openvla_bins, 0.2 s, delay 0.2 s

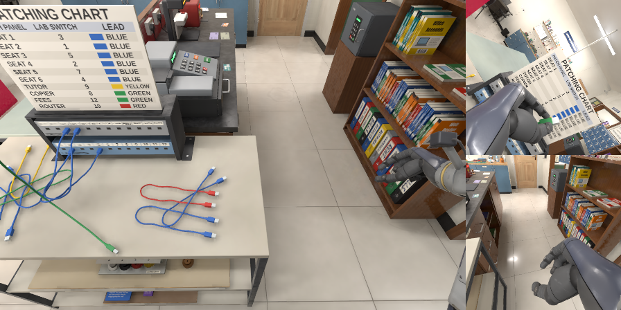R 371 43 555, -45 37 81, 53 -62 58, 15, tips 15 25 124, 15 68 125, 6 43 74, -10 40 66, -22 39 59. L -510 -57 429, 74 -57 34, 65 50 -57, 0, tips 15 -35 125, 16 -55 126, 7 -45 63, -10 -43 56, -22 -42 51. Base. Head 0 47. Camera 1494, 0 -68 -73

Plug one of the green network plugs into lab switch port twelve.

128 128 128 128 128 128 40 128 128 128 128 128 128 128 128 128 128 128 128 128 128 128 126 105 101 137 124 111 0 128 128 128 128 128 128 128 128 128 128 128 128 128 128 128 128 128 128 128 128
